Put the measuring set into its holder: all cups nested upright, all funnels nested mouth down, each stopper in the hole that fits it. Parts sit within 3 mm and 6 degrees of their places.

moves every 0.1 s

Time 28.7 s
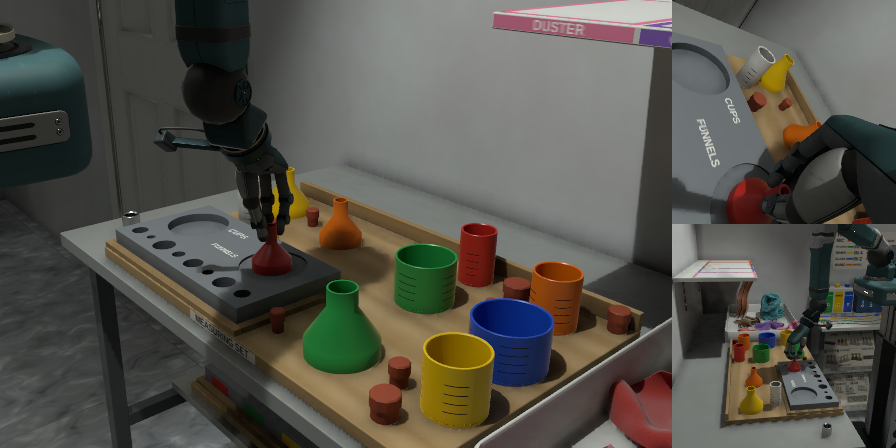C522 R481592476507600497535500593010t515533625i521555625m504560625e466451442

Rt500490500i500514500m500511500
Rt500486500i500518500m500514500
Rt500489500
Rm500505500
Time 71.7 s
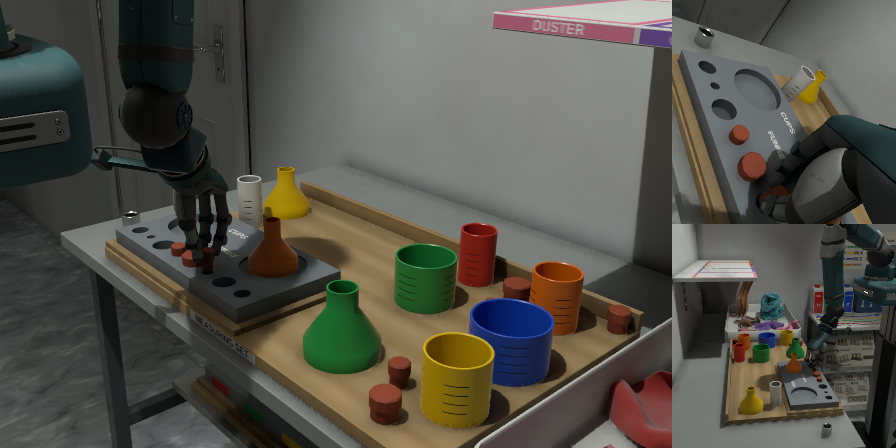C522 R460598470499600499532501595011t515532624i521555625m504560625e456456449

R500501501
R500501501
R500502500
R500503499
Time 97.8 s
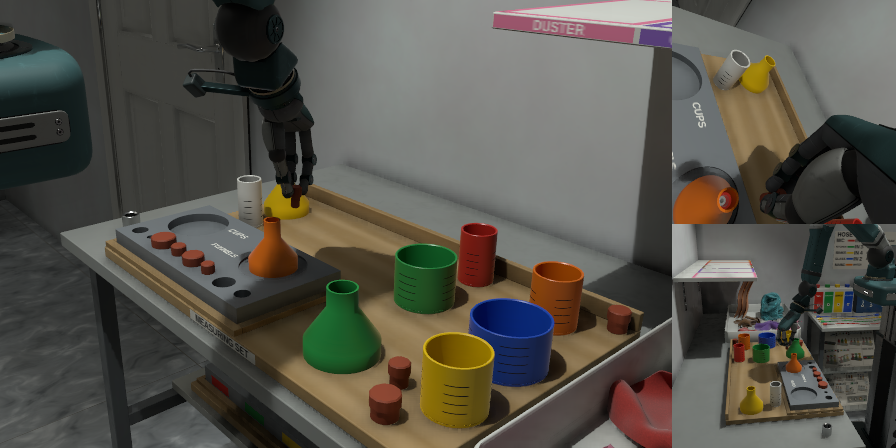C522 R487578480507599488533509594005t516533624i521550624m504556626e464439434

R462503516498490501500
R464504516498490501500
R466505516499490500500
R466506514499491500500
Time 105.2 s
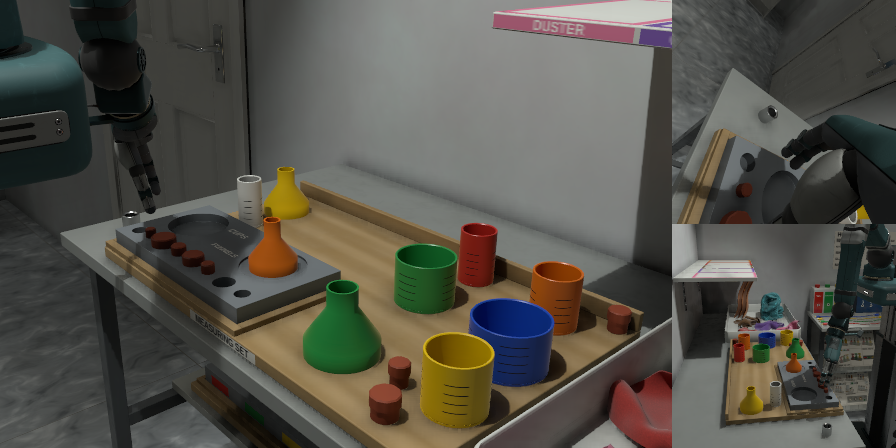C522 R434589500521598498473508596088t515495625i521600626m504595626e433450449

R523478488500507501500t500493498m500511499
R529486484501509501500
R532494482501510502500
R533498481500511502500
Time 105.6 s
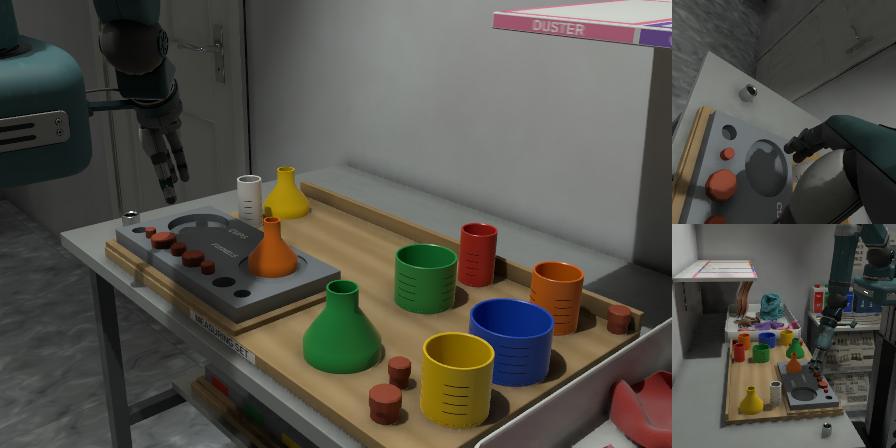C522 R447583492519598496488506599096t515488623i521606624m504606625e440443444

R533498481500512502500
R534499480501513502500
R535500479501513502500
R534500479501513502500
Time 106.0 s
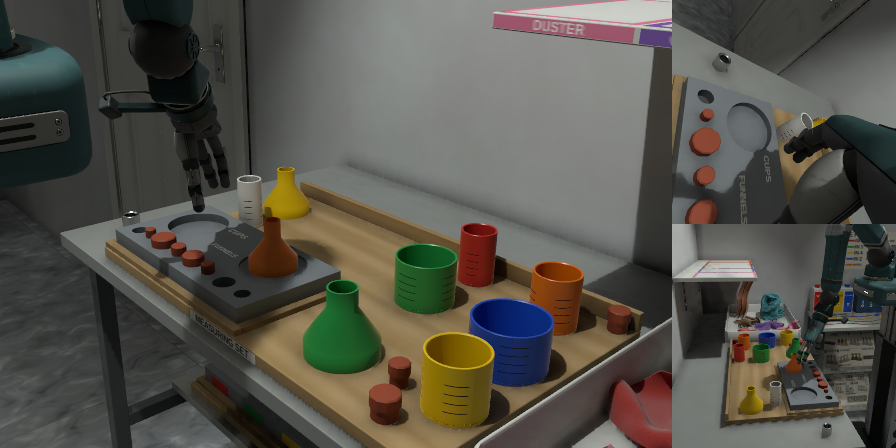C522 R461582484514599494507505600096t515488623i521606624m504606625e449442442

R534500479501514502500
R534502479502514502500
R534503479502514502500
R534502479502514502500
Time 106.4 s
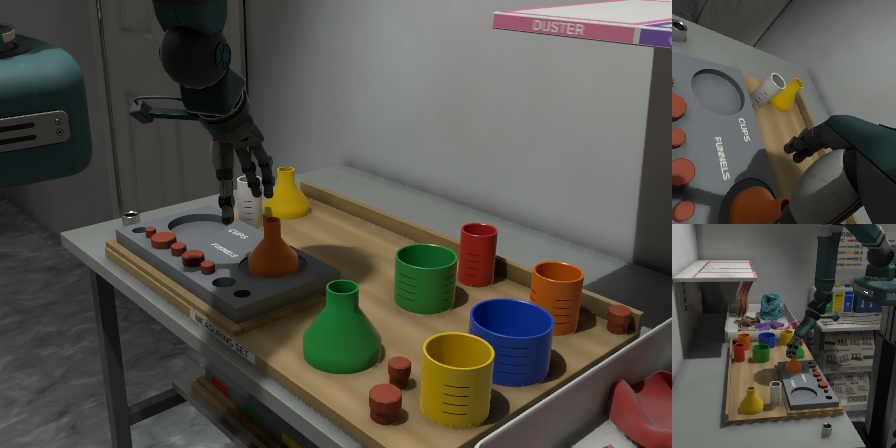C522 R475583475509599494528503596096t515488623i521606624m504606625e459442439

R534501478502515502500
R533499478502515502500
R533497478502514502500
R534497478502514502500
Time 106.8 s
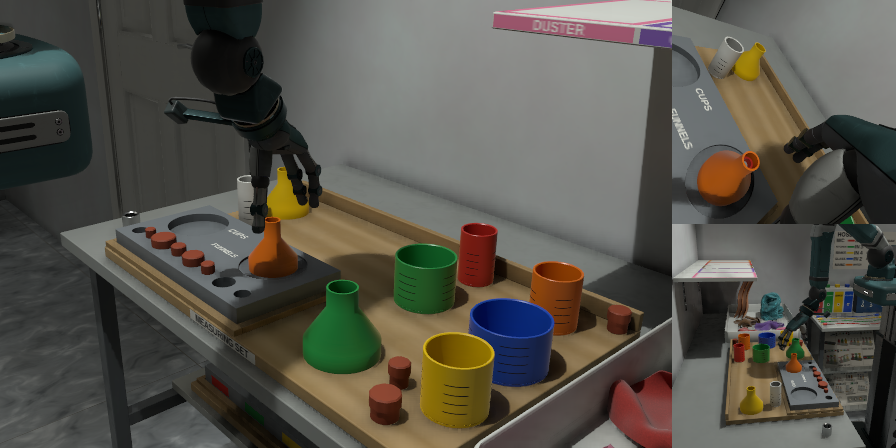C522 R487583468505600496546501589096t515488623i521606624m504606625e468442433

R534499478502514502500
R534500478502514501500
R533500478502513501500
R532500477501512501500
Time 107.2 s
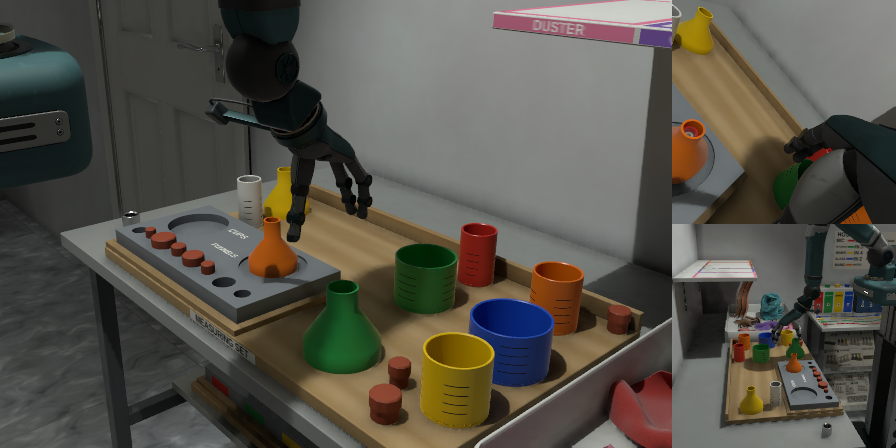C522 R503583458501600499565500576096t515488623i521606624m504606625e477442427

R532500476501512501500
R533500476501512500500
R534500476501511500500
R533500477500510500500
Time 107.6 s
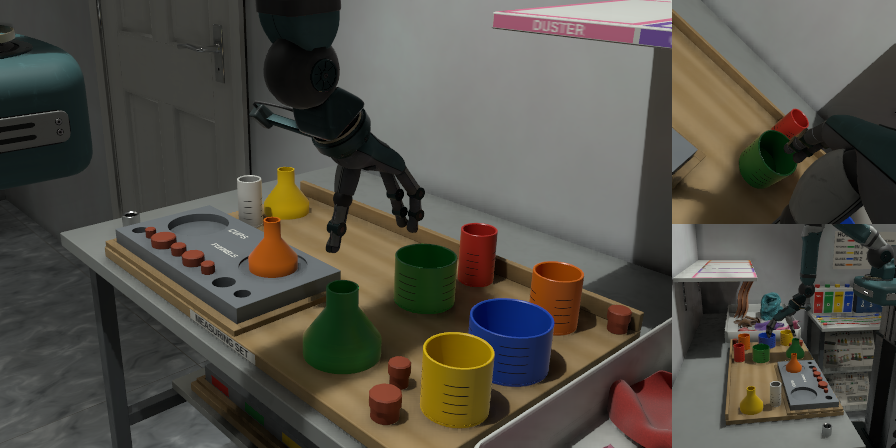C522 R515583450500600500576500565096t515488623i521606624m504606625e485443420

R532501478500510500500
R532502479500509500500
R532503480500508500500
R532503480500508500500
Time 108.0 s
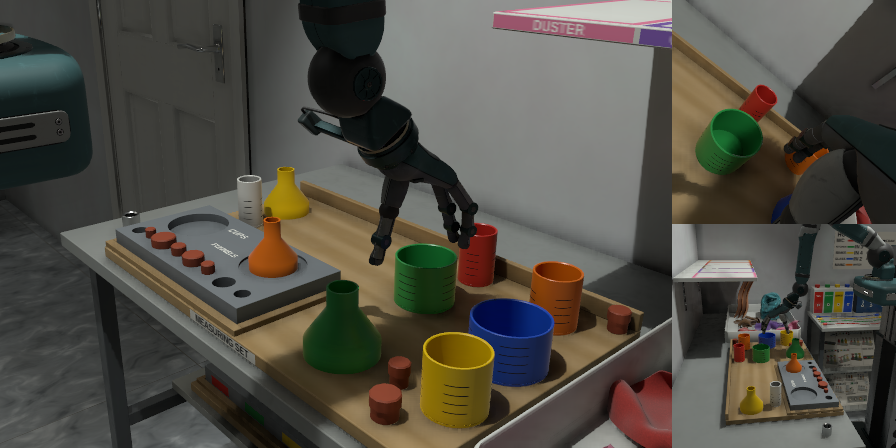C522 R530584440499600500585500553096t515488623i521606624m504606625e491444413

R531503479500508500500
R531502478500507499500
R532502478500507499500
R533503478500507500500
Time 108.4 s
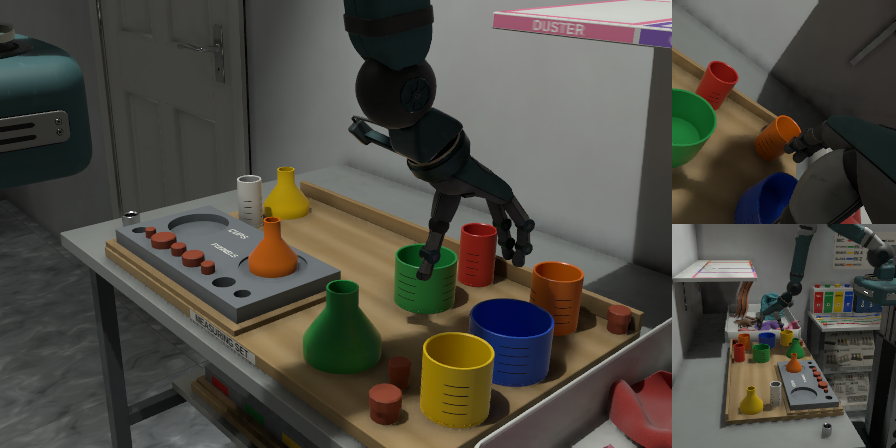C522 R544585432500600500591500542096t515488623i521606624m504606625e497447407

R531507479500507500500
R524515483500505499500
R515523489500503499500
R508524494
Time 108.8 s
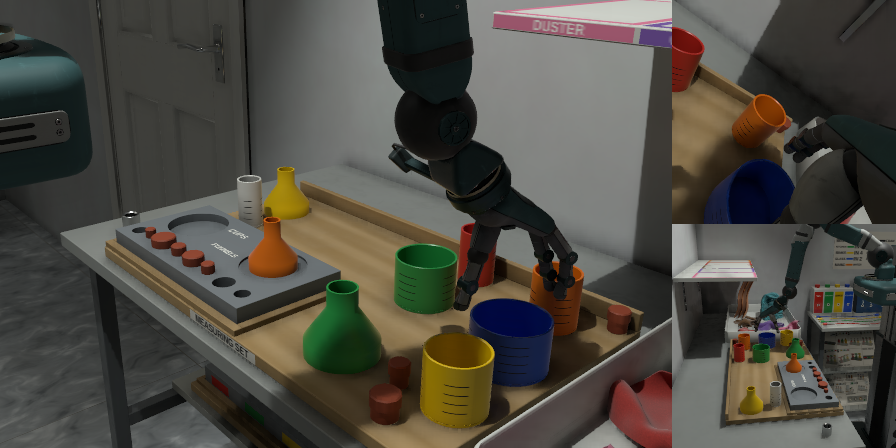C522 R553592426500600500593500536096t515488623i521606624m504606625e503454403

R503522497
R501517498
R500512498500500500500
R500506499
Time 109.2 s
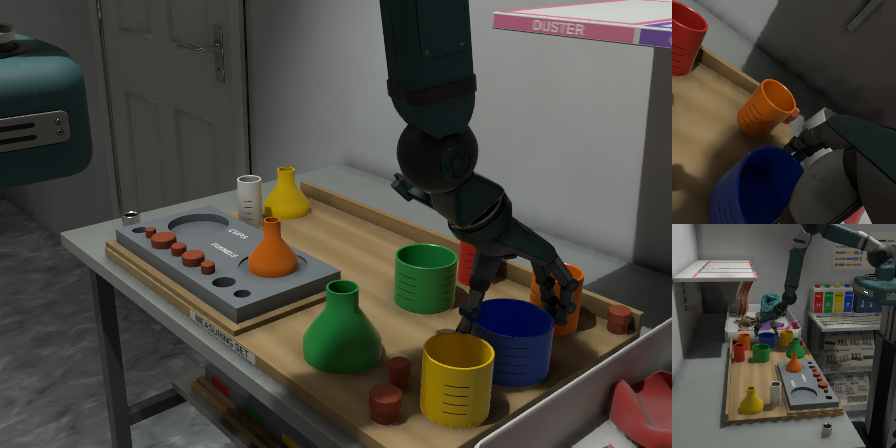C522 R553599425500600500593500536096t515488623i521606624m504606625e506461404

hold
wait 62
Rt500509502i500490502m500495500
hold
R499500501t500508501i500492501m500495500
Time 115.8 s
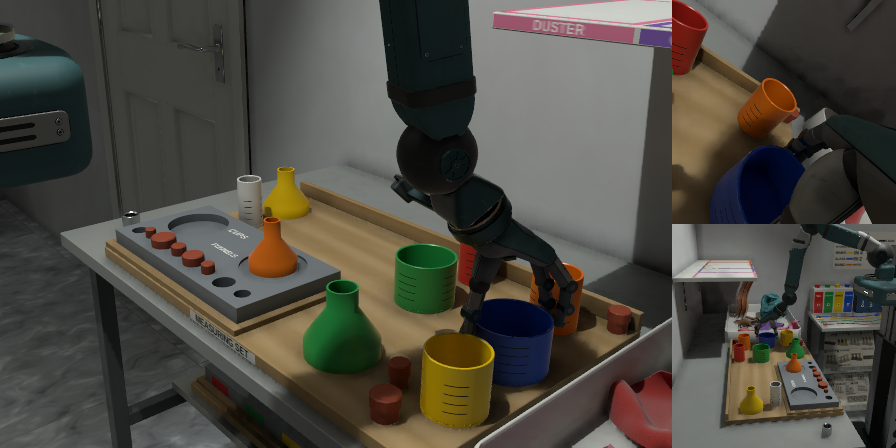C522 R553599425500600500593500536092t515494624i521599626m504603625e506461404

Rt500499500i500501500m500495500
Rt500499500m500495500
Rm500495500
Rm500500499
Rt500505501i500497501m500499500
Rt500511502i500493501m500497500
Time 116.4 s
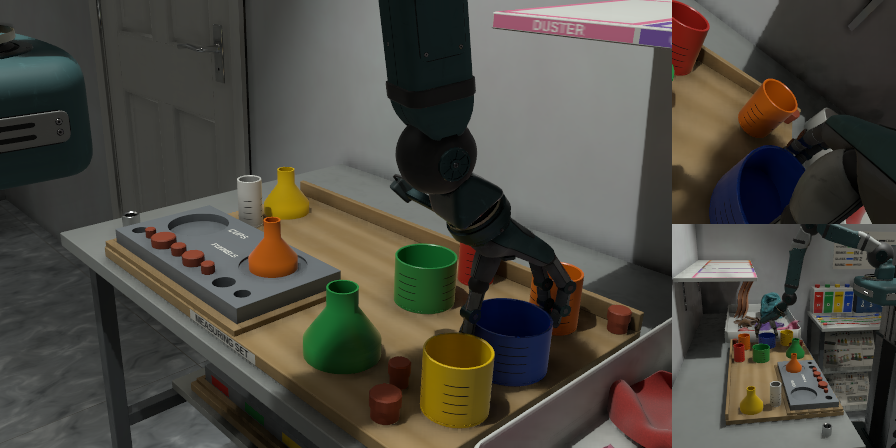C522 R553599426500600500593500536090t515494625i521599626m504598625e506461404

Rt500515502i499491501m500495500
Rt500513502
Ri499492501m500495500
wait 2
R500495500
R500489500
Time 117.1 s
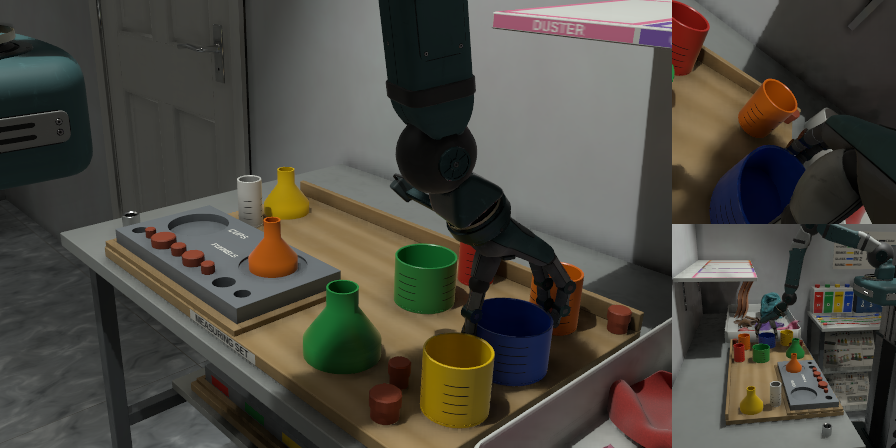C522 R553599426500600500593500536087t515496625i521598626m504597625e506461404

R500483500
R500477499
R499470500
R499463502
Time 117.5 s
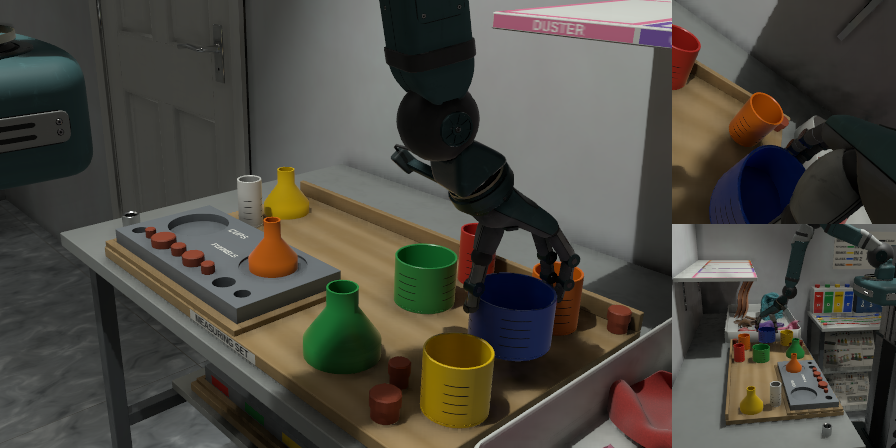C522 R553589425500600500593500536087t515496625i521598626m504597625e502452402

R495462505500499500500
R491465508500497500500
R485472513500496501500
R480479518500495501500
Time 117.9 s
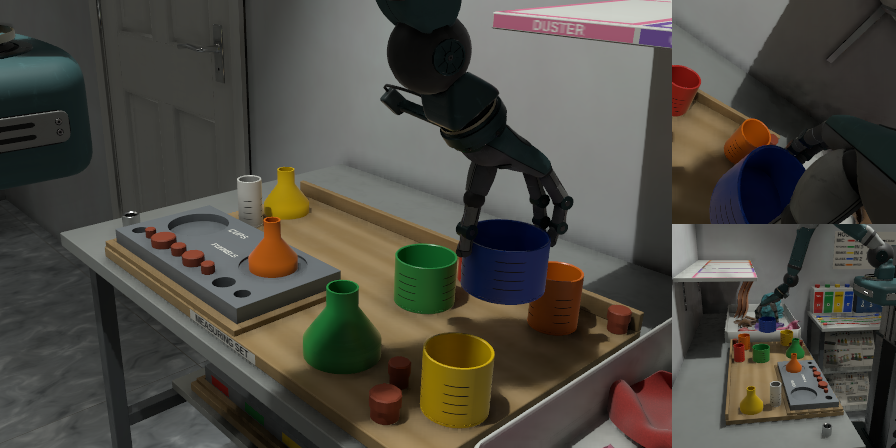C522 R549574429500600500592500539087t515496625i521598626m504597625e493440402

R475488522500493500500
R473495524500492500500
R472499525500492500500
R471501525500492501500
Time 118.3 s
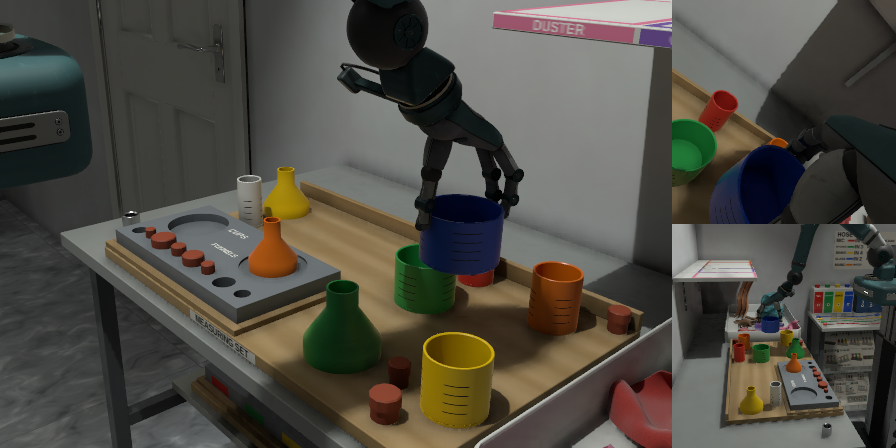C522 R538571438500600500587500549087t515496625i521598626m504597625e487436406

R471500525500492500500
R471500524500492500500
R472499524500492500500
R472499525500492501500
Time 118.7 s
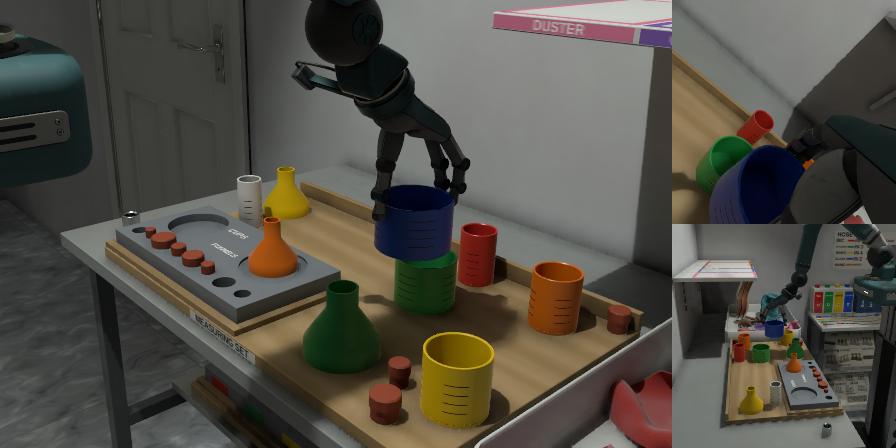C522 R525572448500600500580500560087t515496625i521598626m504597625e482435412

R471499526500492501500
R470500526500491500500
R471500526500491500500
R472500526500491500500
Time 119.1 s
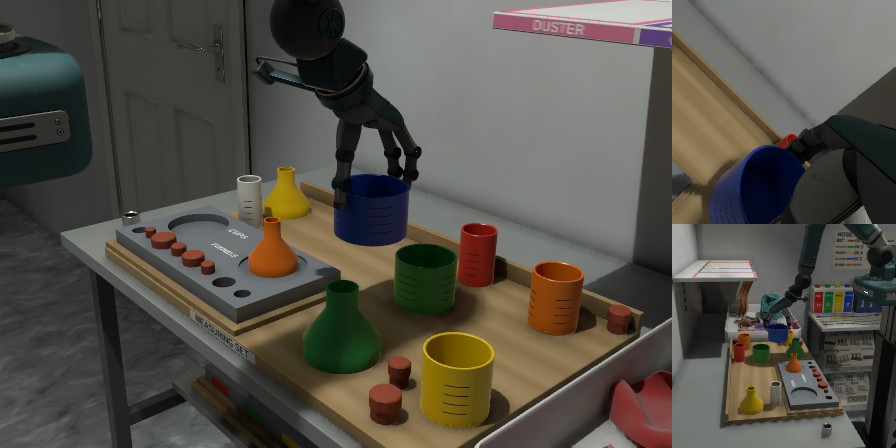C522 R515572457500600500573500569087t515496625i521598626m504597625e477434419

R473500526501491500500
R473499526501492500500
R472499527500491501500
R470499527500491501500
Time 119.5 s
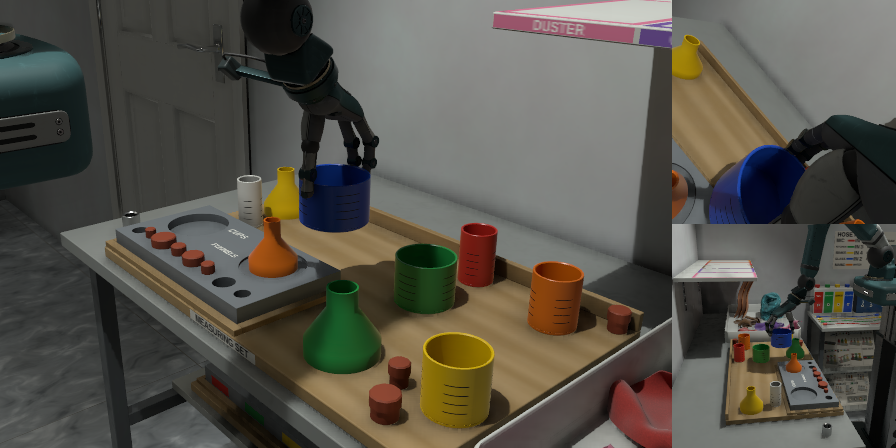C522 R502572470500600500561500579087t515496625i521598626m504597625e470434424

R469499526500491501500
R469499526501491500500
R471500525501491500500
R471500524500492500500
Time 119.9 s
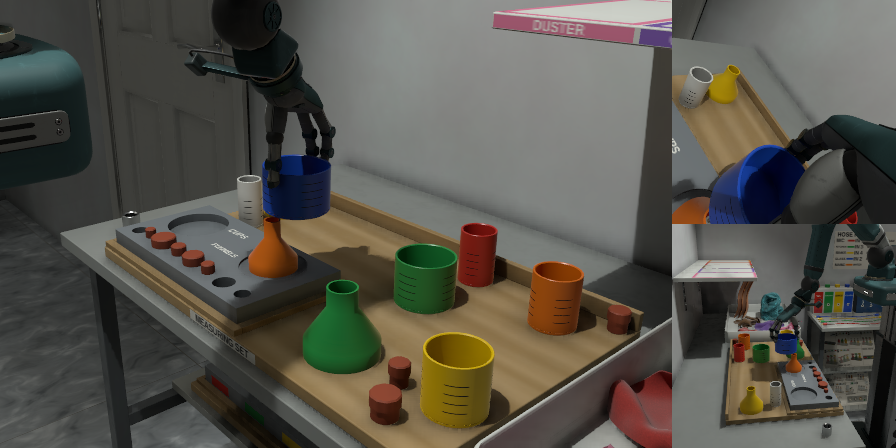C522 R490572479500600500552500586087t515496625i521598626m504597625e464435430

R471500525500492501500
R470499525500492500500t499511502i500492502m501494501
R470498524500492500500
R470498524500492500500
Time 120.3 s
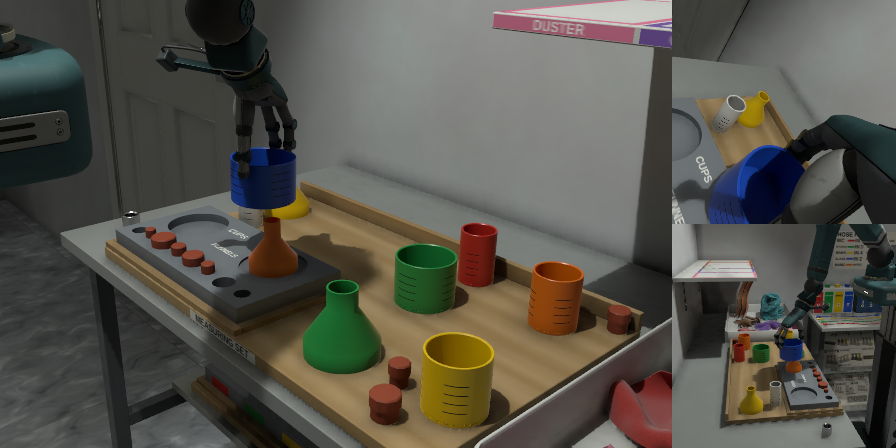C522 R477572490499600499539501592087t514495625i521597626m504597626e457436434

R470498525501492500500
R470499525501492500500
R472499525500493500500
R473499525500493500500
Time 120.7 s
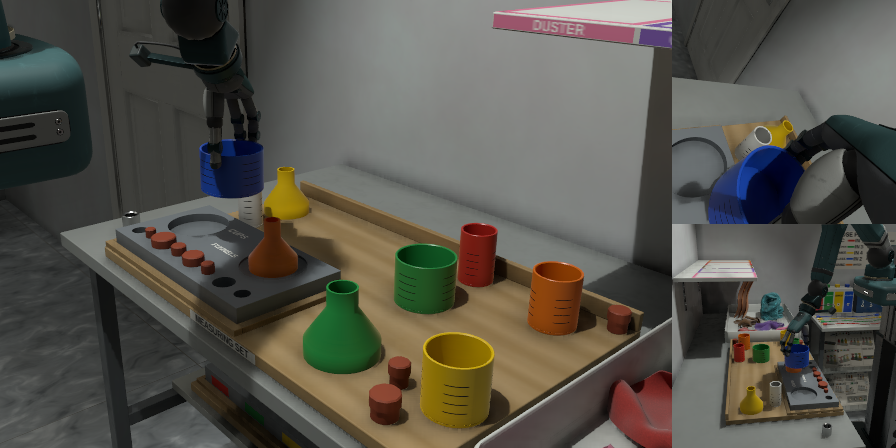C522 R464572501499600500528501596087t514495625i521597626m504597626e450438438

R473499526500493500500
R472501525500493500500
R473509522501494500500t501513502m500495500
R477519516501496501500
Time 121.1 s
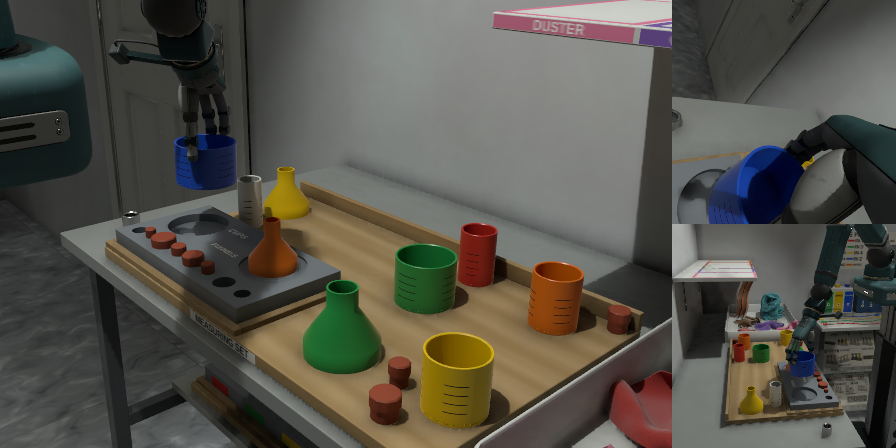C522 R453573511500600499518501598087t514495625i521597626m504597626e444442443

R486525510500497501500
R493528504
R497526501
R499521500501500500500
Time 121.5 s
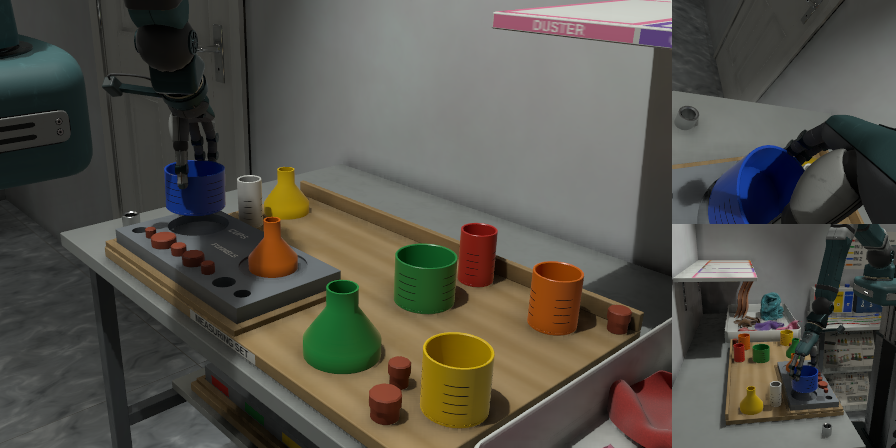C522 R449585514499600499515501599087t515495625i521597626m504597626e443452449

R500516500
R500511500
R500505500
R500501499
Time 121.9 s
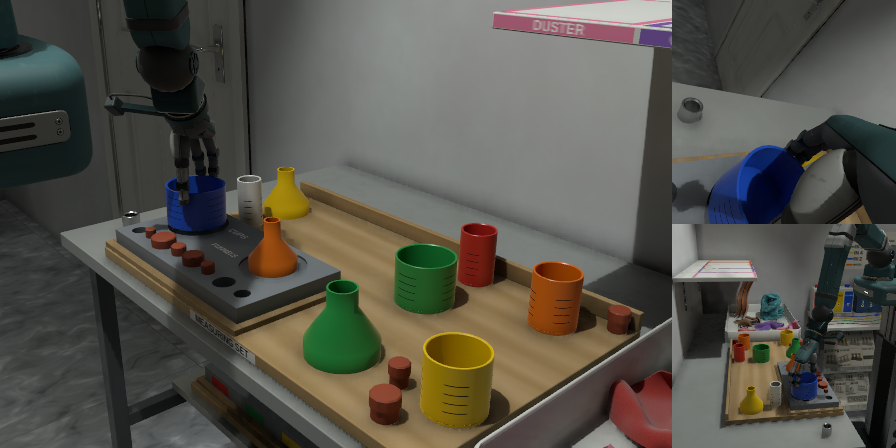C522 R449590514499600500515500599087t515495625i521597626m504597626e443456452

hold
hold
hold
R501500499500499499500
R501501498
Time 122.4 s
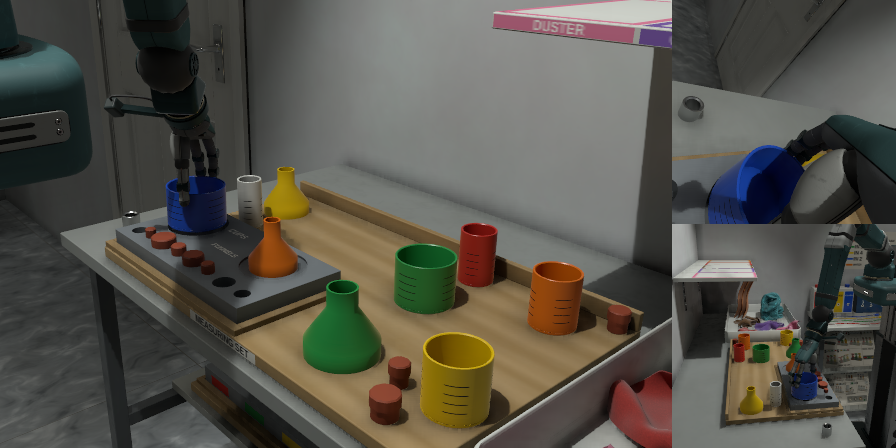C522 R449591514500600500514500599087t515495625i521597626m504597626e443456452

R500502499500498499500
R500502500499498498500
R500502500
R500503500500499500500
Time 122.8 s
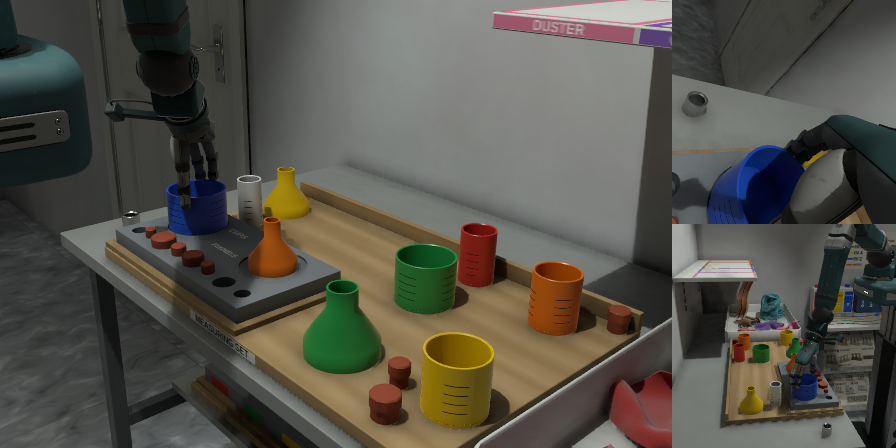C522 R449592514501600499512501599087t515495625i521597626m504597626e443457452

R500504500
R500504499t501512502i499492501
R500503499
R500503500
